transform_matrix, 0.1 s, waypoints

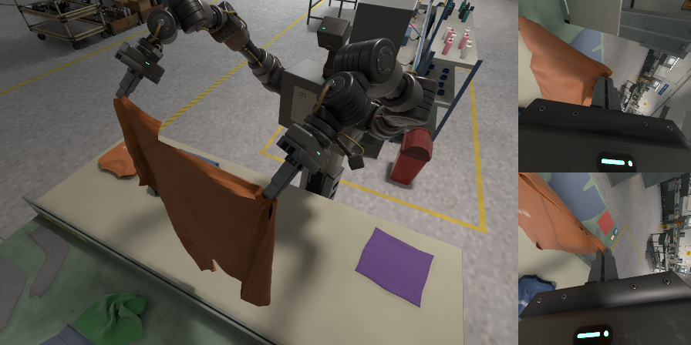R 748 -255 1629, 76 -6 -64, 63 -15 76, 3. L 745 264 1629, 77 -12 -63, 63 -8 78, 2. Base. Camera 1011 454 2016, -53 -45 -72, -66 75 2
right matrix: 0.139 0.631 0.763 0.748 0.988 -0.145 -0.060 -0.255 0.073 0.762 -0.644 1.629; gripper: 0.003
left matrix: 0.145 0.627 0.766 0.745 0.989 -0.080 -0.122 0.264 -0.015 0.775 -0.632 1.629; gripper: 0.002
base: 0.000 0.000 0.000

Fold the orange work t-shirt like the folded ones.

right matrix: 0.139 0.631 0.763 0.749 0.988 -0.146 -0.060 -0.256 0.074 0.762 -0.643 1.628; gripper: 0.004
left matrix: 0.150 0.627 0.764 0.746 0.989 -0.093 -0.118 0.263 -0.003 0.773 -0.634 1.629
base: 0.000 0.000 -0.001
